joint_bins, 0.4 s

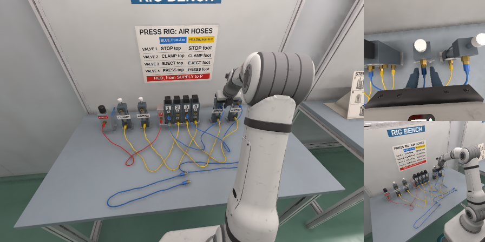R joints 16 25 94 12 38 -24, 676 -151 958, 42 1 -91, 0 -100 -1, 28. Torso joints 390. Base. Head -6 40. Camera 8 141 1431, 76 -8 -64, -10 -99 0

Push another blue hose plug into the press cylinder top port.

129 116 134 124 133 134 65 128 128 128 128 128 128
